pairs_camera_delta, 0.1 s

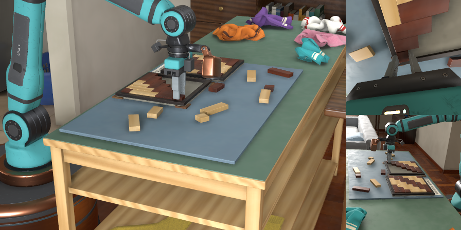R 19 -67 1672, 1 92 38, 41 -35 84, 29. Camera 612, -1 -93 -38

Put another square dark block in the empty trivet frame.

position x=-1 y=+5 z=-2 grip=-28
